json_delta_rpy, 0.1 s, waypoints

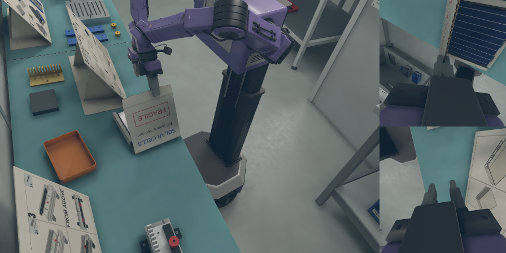R 375 -164 948, 0 0 -100, 100 -4 0, 30. L 438 76 1050, 1 43 -90, -3 -90 -43, 2. Base. Camera 848 800 1820, -42 -51 -75, -83 54 10

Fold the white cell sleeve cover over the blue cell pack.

{"right": {"position": {"x": -0.4, "y": 0.2, "z": -0.8}, "rotation": {"roll": 0.1, "pitch": 0.1, "yaw": -0.6}}, "left": {"position": {"x": 1.7, "y": -1.1, "z": -3.6}, "rotation": {"roll": 0.8, "pitch": -0.4, "yaw": -0.5}, "grip": 0.00}, "base": {"forward": -0.2, "left": 0.0, "turn_left": 0.0}}
